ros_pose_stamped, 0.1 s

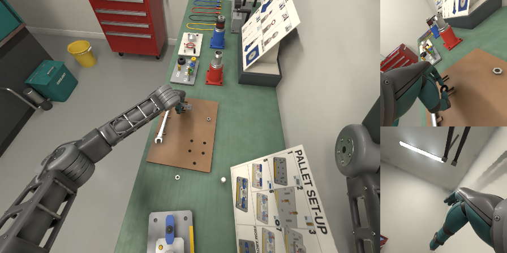R 604 -151 1692, 90 23 -37, 38 -1 92, 96, tips 15 -12 123, 21 106 124, 4 106 125, -13 107 122. L 691 103 957, 0 0 -100, -99 10 0, 10, tips 18 -29 106, 18 -63 108, 6 -45 64, -10 -42 57. Base. Head 6 60. Camera 226 7 1597, 49 5 -87, 11 -99 0
right_pose: {position: {x: 0.6045, y: -0.1511, z: 1.6924}, orientation: {x: 0.541, y: 0.626, z: 0.461, w: 0.321}}
right_gripper: {position: 0.0960}
right_thumb: {thumb_x: 0.0149, thumb_y: -0.0120, thumb_z: 0.1231}
right_index: {index_x: 0.0211, index_y: 0.1057, index_z: 0.1242}
right_middle: {middle_x: 0.0040, middle_y: 0.1064, middle_z: 0.1253}
right_ring: {ring_x: -0.0125, ring_y: 0.1067, ring_z: 0.1216}
left_pose: {position: {x: 0.6908, y: 0.1035, z: 0.9566}, orientation: {x: -0.670, y: 0.742, z: -0.001, w: 0.002}}
left_gripper: {position: 0.0096}
left_thumb: {thumb_x: 0.0176, thumb_y: -0.0293, thumb_z: 0.1063}
left_index: {index_x: 0.0181, index_y: -0.0632, index_z: 0.1082}
left_middle: {middle_x: 0.0064, middle_y: -0.0447, middle_z: 0.0642}
left_ring: {ring_x: -0.0102, ring_y: -0.0422, ring_z: 0.0572}
base: {forward: 0.0000, left: 0.0000, turn_left: 0.000}
head: {pan: 0.110, tilt: 1.050}

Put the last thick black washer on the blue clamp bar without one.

right_pose: {position: {x: 0.6045, y: -0.1510, z: 1.6922}, orientation: {x: 0.541, y: 0.626, z: 0.461, w: 0.321}}
right_index: {index_x: 0.0211, index_y: 0.1056, index_z: 0.1243}
right_ring: {ring_x: -0.0126, ring_y: 0.1067, ring_z: 0.1216}
left_pose: {position: {x: 0.6536, y: 0.0940, z: 0.9818}, orientation: {x: -0.624, y: 0.782, z: 0.000, w: 0.000}}
left_gripper: {position: 0.0053}
left_thumb: {thumb_x: 0.0173, thumb_y: -0.0310, thumb_z: 0.1048}
left_index: {index_x: 0.0188, index_y: -0.0586, index_z: 0.1064}
left_middle: {middle_x: 0.0064, middle_y: -0.0447, middle_z: 0.0641}
left_ring: {ring_x: -0.0101, ring_y: -0.0414, ring_z: 0.0576}
